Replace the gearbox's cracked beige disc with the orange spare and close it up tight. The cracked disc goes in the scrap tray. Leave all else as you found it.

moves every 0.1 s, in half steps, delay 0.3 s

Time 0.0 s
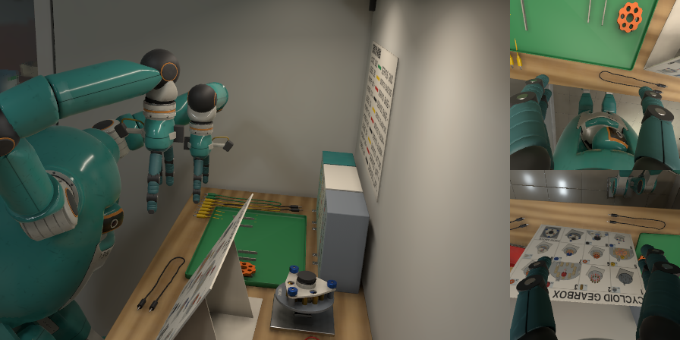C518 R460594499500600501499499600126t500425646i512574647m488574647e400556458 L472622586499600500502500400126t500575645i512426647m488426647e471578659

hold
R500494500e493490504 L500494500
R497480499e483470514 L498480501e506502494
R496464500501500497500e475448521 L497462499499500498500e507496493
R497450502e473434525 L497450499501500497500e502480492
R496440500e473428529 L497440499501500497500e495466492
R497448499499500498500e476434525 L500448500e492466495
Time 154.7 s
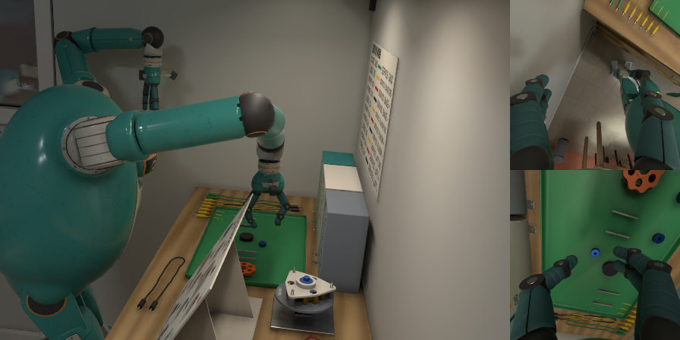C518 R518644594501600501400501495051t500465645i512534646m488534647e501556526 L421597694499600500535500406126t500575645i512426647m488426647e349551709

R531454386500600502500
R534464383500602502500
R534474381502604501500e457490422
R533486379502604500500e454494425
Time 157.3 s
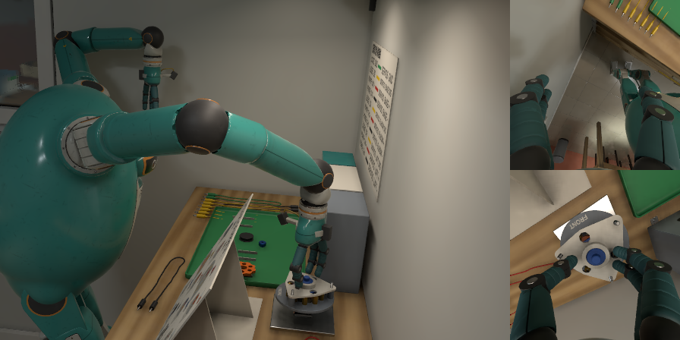C518 R538647519502600502555497584051t500465645i512534646m488534647e481556480 L421597693499600500535500406126t500575645i512426647m488426647e349551709

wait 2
Rt500508500i500492500m500492500
Rt500512500i500488500m500488500
Ri500488500m500488500
Rt500501500i500499500m500499500
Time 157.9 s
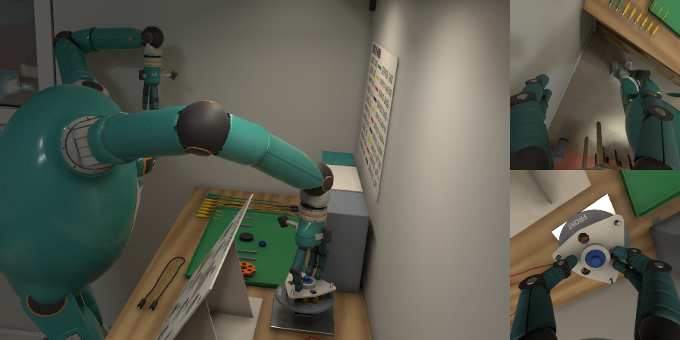C518 R538648519502600502555497584051t500465645i512534646m488534647e481556480 L421597693499600500535500406126t500575645i512426647m488426647e349551709

Rt500504498i500497498m500498498
Rt500509496i500493497m500494497
Rt500512496i500491497m500492497
Rt500513497i500489498m500490498
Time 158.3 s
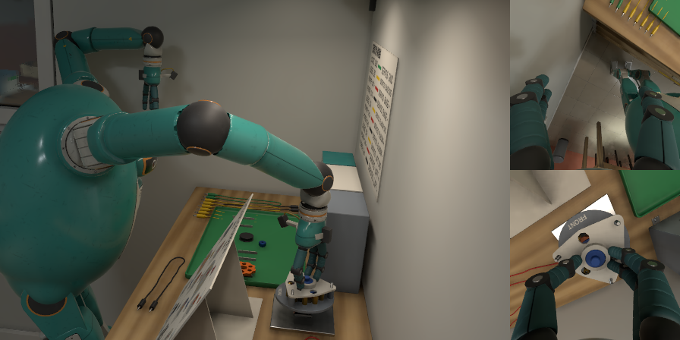C518 R538648519502600502555497584037t500472646i512527647m488526647e481556480 L421597694499600500535500406126t500575645i512426647m488426647e349551709

R500498498t500510498i500491498m500492498
R500494498t500507499i500492499m500494499
R500486500
R500476502t500508498
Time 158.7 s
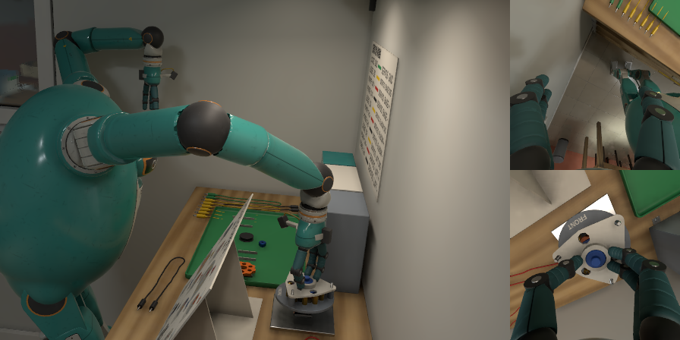C518 R538648519502600502555497584035t500474645i512527646m488525646e481556480 L421597693499600500535500406126t500575645i512426647m488426647e349551709

R496464501i500493498
R492450502
R487442515500496500500
R482442535500490500500
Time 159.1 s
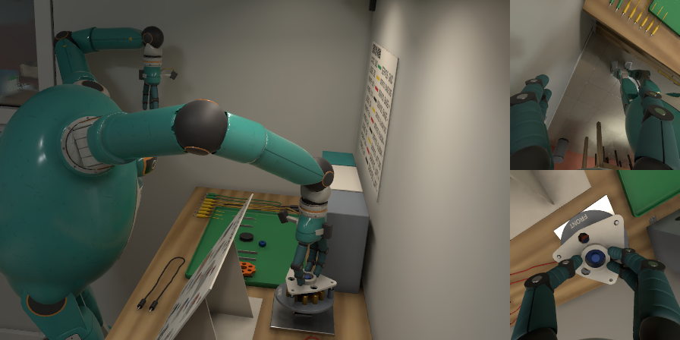C518 R538643519502600503555497584035t500473645i512526647m488525646e479555479 L421597693499600500535500406126t500575645i512426647m488426647e349551709

R475450561498486500500
R472462589498482500500e518474535
R470476610500478500500e530472548
R470488618500476500500e539476561
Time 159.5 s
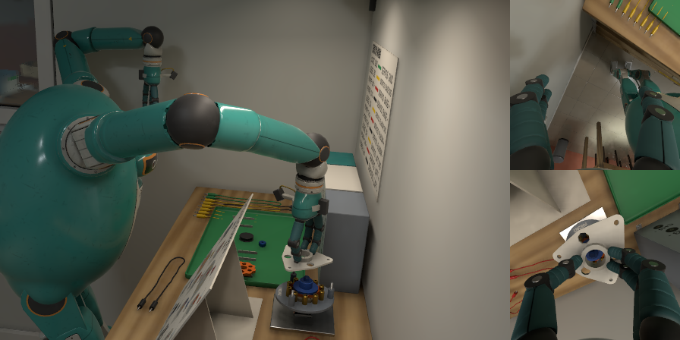C518 R534631526502600502549497587035t500473645i512526646m488525646e477552478 L421597693499600500535500406126t500575645i512426647m488426647e349551709

R473500619500476502500e544482572
R477508620500476502500
R481514622500478500500
R483520621500478500500
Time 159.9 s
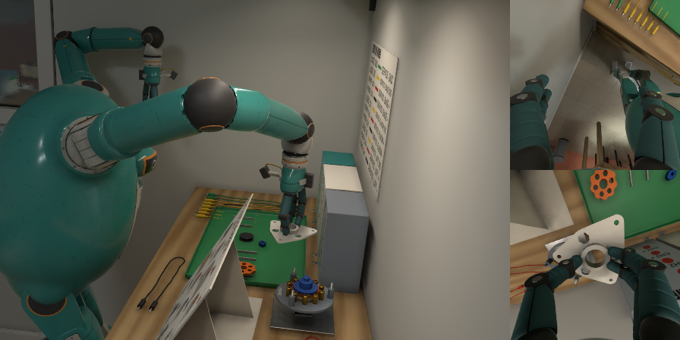C518 R527628551501600502534498594035t500473645i512526646m488525646e485546491 L421597693499600500535500406126t500575645i512426647m488426647e349551709

R485526619500478500500
R487532618502478500500
R491538617502478500500t500510497
R492544615502478500500e522528610
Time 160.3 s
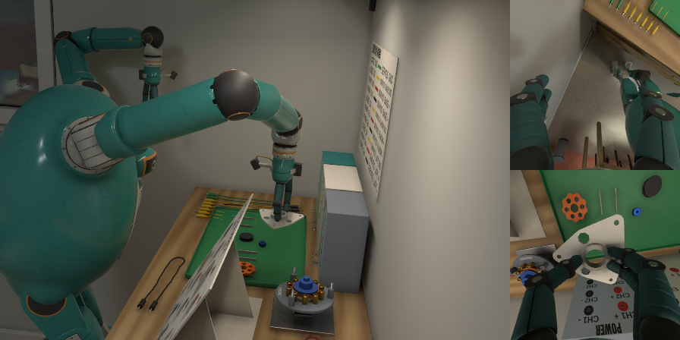C518 R523632578500600502517498599035t500473645i512526646m488525646e495546512 L421597693499600500535500406126t500575645i512426647m488426647e349551709

R497550612502478500500t500511497i500492498m500493499
R505560608500478500500t500512497i500490498m500492499
R512574596500480500500t500513496m500491498
R523576581502482500500t500514496i500488497m500490497
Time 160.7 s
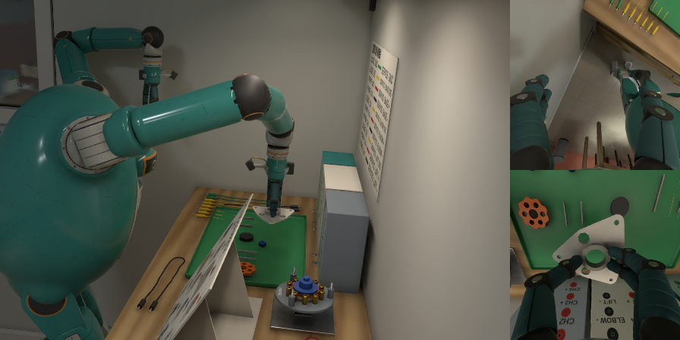C518 R521641603500600502500498600035t500473645i512526646m488525646e500553536 L421597693499600500535500406126t500575645i512426647m488426647e349551709

R527574555501486498500
R526564531501490498500
R519550512501494498500
R509536502t500511497i500490497m500492498
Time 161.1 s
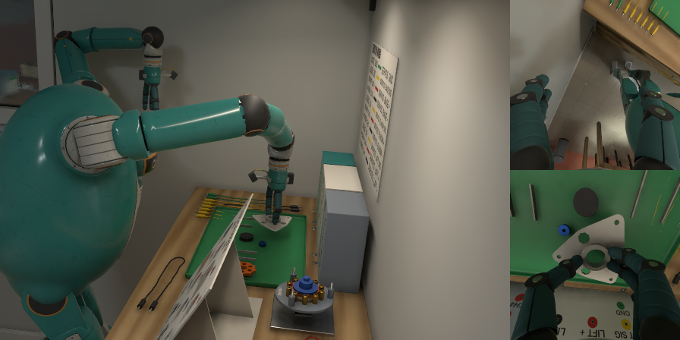C518 R525658621499600502487498599034t500474645i512526646m488525646e500569556 L421597694499600500535500406126t500575645i512426647m488426647e349551709

R502522500t500510498i500491498m500493499
Rt500509498m500494499
hold
hold
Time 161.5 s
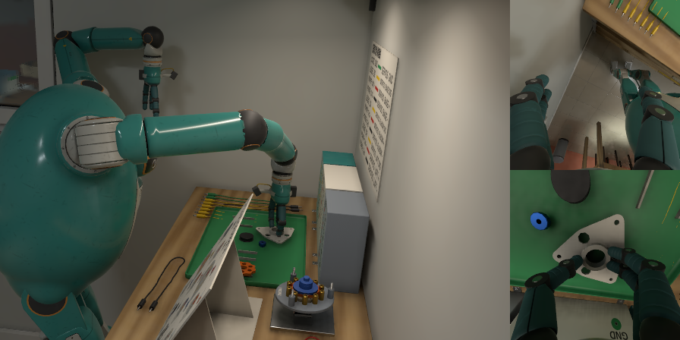C518 R527666623500600502484497599035t500473645i512526646m488525646e500576559 L421597693499600500535500406126t500575645i512426647m488426647e349551709

Rt500505499i500496499m500497499
Rt500501500i500499500m500499500
Rt500499500i500502500m500502500
Rt500497500i500503500m500503500
Rt500496500i500504500m500504500
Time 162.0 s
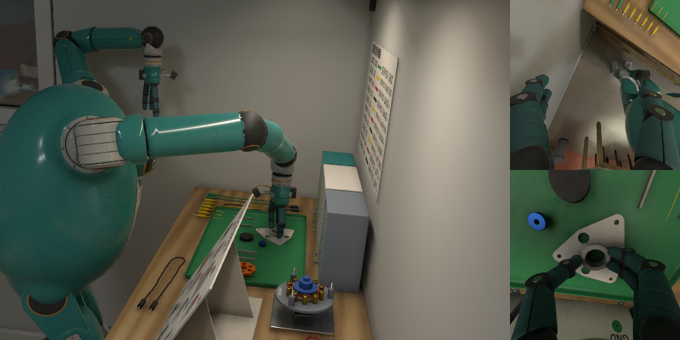C518 R527667623500600503484497599036t500473646i512527646m488525647e500576559 L421597693499600500535500406126t500575645i512426647m488426647e349551709

Rt500495500i500504500m500506500
Rt500497500
Rm500503500
hold
